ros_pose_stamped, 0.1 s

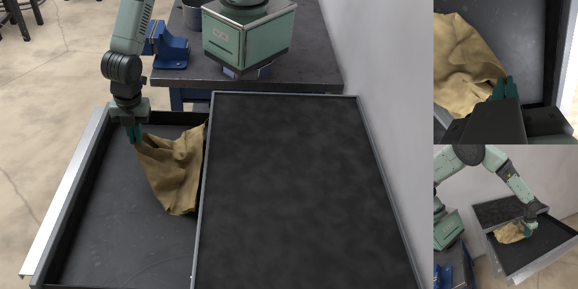R 143 -573 128, 0 1 -100, -70 -71 -1, 7. Camera 885 -938 850, -55 48 -68, 67 75 0
pose: {position: {x: 0.1431, y: -0.5729, z: 0.1279}, orientation: {x: -0.925, y: 0.379, z: 0.000, w: 0.003}}
gripper: {position: 0.0072}

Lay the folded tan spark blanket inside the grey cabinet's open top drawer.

pose: {position: {x: 0.1191, y: -0.5983, z: 0.0819}, orientation: {x: -0.925, y: 0.380, z: -0.002, w: 0.000}}
gripper: {position: 0.0000}
